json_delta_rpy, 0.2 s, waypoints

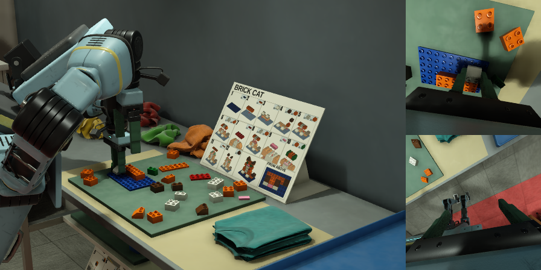R 316 -294 1139, 0 0 -100, 0 -100 0, 110. L 447 303 845, -1 0 -100, -19 98 0, 31. Base. Camera -59 -1663 1613, 36 88 -31, 92 -38 -1

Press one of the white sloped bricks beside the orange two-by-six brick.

{"right": {"position": {"x": 0.3, "y": 0.0, "z": -0.1}}, "left": {"position": {"x": 2.6, "y": 0.4, "z": -5.0}, "rotation": {"roll": 0.0, "pitch": -0.1, "yaw": 0.3}, "grip": 0.00}, "base": {"forward": 0.0, "left": -0.4, "turn_left": 0.0}}
